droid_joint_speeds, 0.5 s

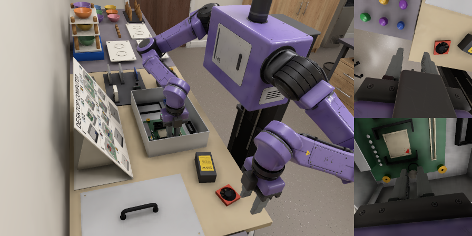R joints 57 22 93 116 -83 -116 45, 320 7 49, -1 0 -100, -100 9 1, 19. L joints 138 130 51 140 -50 -146 71, 280 420 170, 0 0 -100, -7 -100 0, 40. Torso joints 785. Base. Camera 652 685 740, -35 -70 -62, -92 39 8

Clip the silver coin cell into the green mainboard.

[-0.05, 0.00, -0.03, -0.04, -0.09, 0.06, -0.06, 0.81, 0.00, 0.00, 0.00, 0.00, 0.00, 0.00, 0.00, 0.58, 0.000, 0.000, 0.000, 0.000]
